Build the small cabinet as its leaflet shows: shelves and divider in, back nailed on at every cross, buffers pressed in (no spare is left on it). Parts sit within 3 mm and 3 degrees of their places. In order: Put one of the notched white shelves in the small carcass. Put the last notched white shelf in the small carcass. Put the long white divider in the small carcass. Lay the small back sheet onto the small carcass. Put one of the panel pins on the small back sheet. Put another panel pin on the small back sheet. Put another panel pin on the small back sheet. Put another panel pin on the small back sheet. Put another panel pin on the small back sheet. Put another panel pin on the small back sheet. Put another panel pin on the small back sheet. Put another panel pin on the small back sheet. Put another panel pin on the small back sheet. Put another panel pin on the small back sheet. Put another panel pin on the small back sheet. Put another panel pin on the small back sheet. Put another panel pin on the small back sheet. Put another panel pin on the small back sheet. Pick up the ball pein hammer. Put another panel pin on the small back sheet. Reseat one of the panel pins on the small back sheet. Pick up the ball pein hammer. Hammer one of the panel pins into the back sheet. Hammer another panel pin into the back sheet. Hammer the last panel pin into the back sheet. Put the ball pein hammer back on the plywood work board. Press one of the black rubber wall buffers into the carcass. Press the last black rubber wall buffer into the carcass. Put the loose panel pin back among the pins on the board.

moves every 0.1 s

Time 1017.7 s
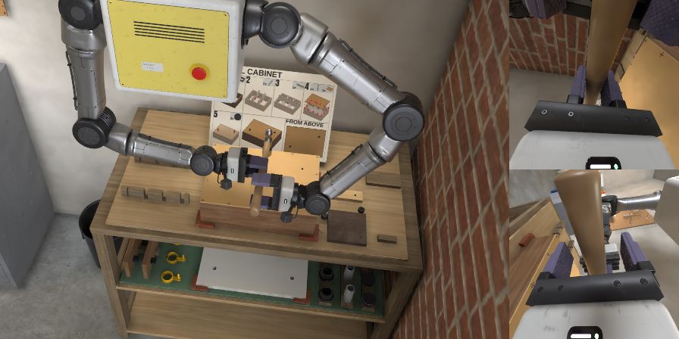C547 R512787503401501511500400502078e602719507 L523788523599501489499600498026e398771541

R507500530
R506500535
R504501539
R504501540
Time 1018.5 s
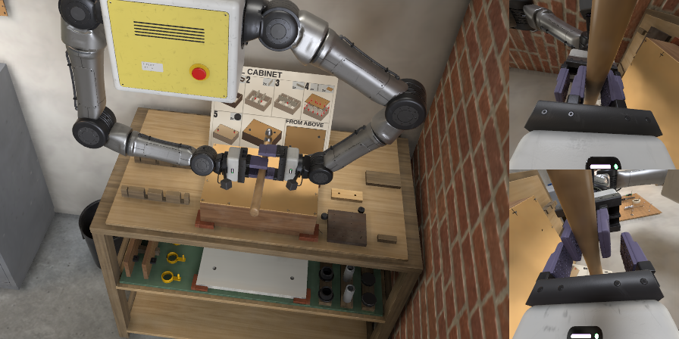C547 R516787532401501511500400502078e605718517 L523788523599501489499600498026e398771541

R502500518
R501500509
R500500503
hold
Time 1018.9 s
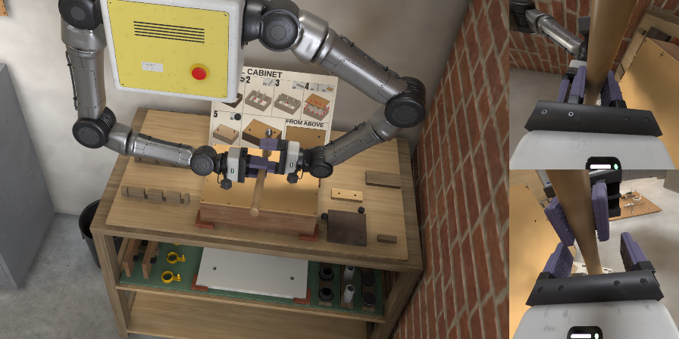C547 R517787537401500511500400502078e605718519 L523788523599501489499600498026e398771541

R500500500
R500500500500500500460
R500500500500500500460
R500500500500500500460
hold
R500500500500500500460
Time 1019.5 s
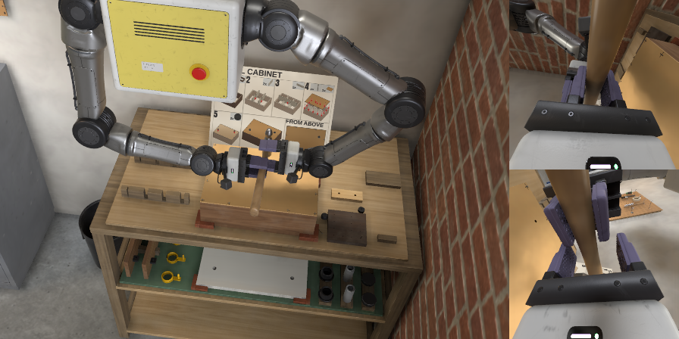C547 R517787537401500511500400502062e605719519 L523788523599501489499600498026e398771541

R500500500500500500460
R500500500500500500460
R501500500500500500460
R501500500500500500465
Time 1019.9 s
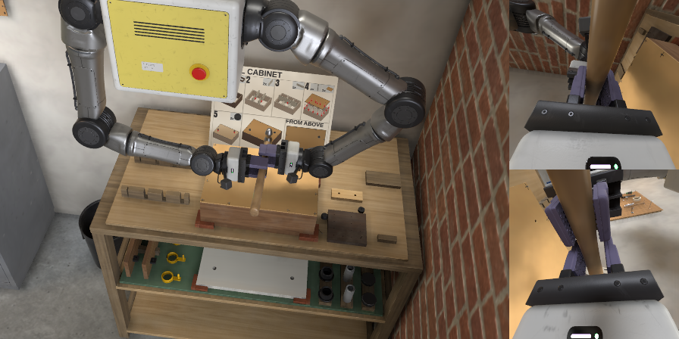C547 R517787537401501511500400502031e605719519 L523788523599501489499600499026e398771541

R500499500
hold
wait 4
L500501500500500500524
hold
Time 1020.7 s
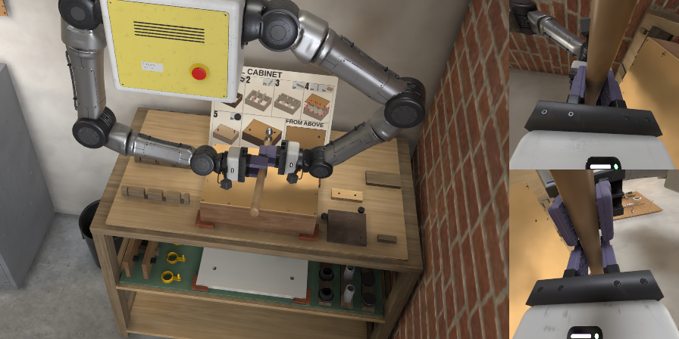C547 R517787537401501511500400502023e605719519 L523788523599500489500600500026e398771541

hold
hold
hold
hold
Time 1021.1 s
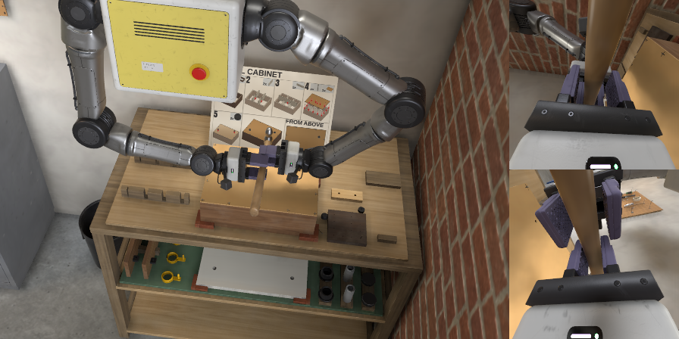C547 R517787537401500511500400502023e605719519 L523788523599501489499600500048e398771541

hold
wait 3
L491500500
L481500501
L470501502
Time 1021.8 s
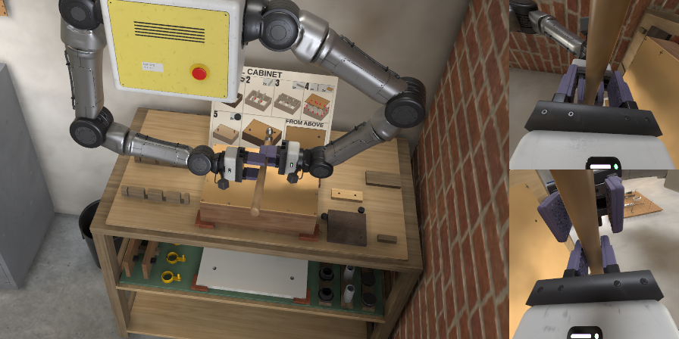C547 R517787537401501511500400502023e605719519 L520788523599501489499600500050e395770542

R500500501 L466501503
R506502505500502497500 L470501503
R512504511500504493500 L478500502
R521507518499507488500 L490500501
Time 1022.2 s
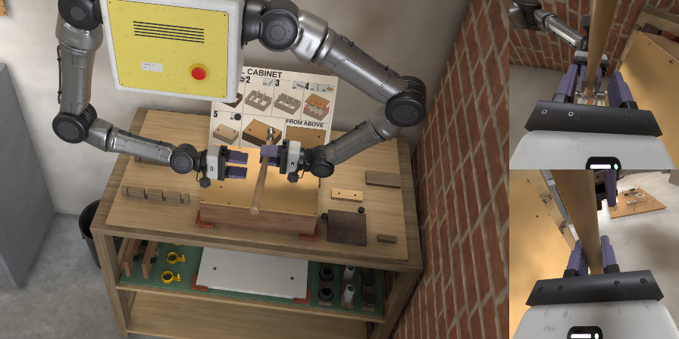C547 R518788538401503513497400503023e606717519 L508788524599501489499600500050e383768544

R527509523499508486500
R531509523498509485500
R532508521497509485500
R533507519496510485500 L500500500
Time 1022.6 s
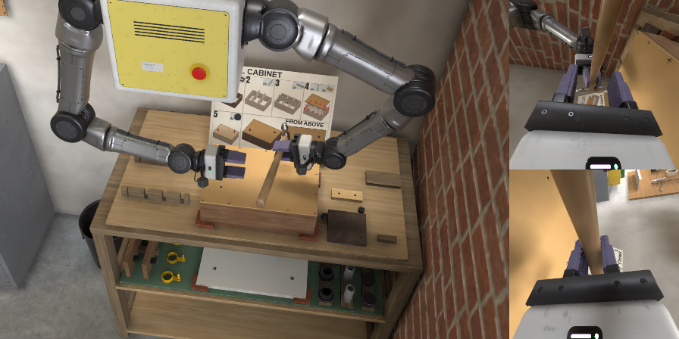C547 R531792548407525525476403508023e610709520 L507788524599500489500600500050e383768544

R535506519496510485500
R537505517496510485500
R537504515495510485500
R538503513494510486500
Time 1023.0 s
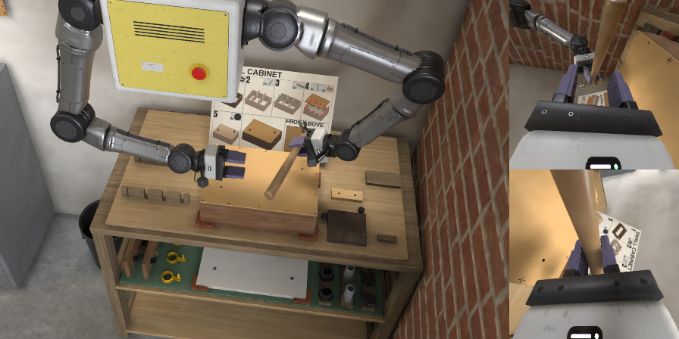C547 R545795554419546535458411520023e613699522 L507788524599500489500600500050e383768544

R538501511494510487500
R539500509494511487500
R539498508494511487500
R540497506495509486500
